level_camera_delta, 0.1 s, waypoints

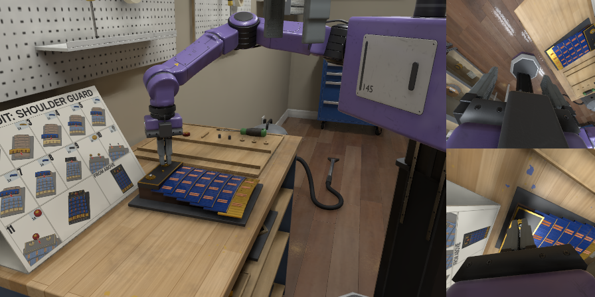R -157 385 912, 0 100 0, 96 0 29, 8. L 95 28 522, 0 100 0, -36 0 93, 94. Base. Camera 462, 0 36 93, 100 -1 0

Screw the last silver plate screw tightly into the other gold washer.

R500500500500582500498 L500500500 B500500500
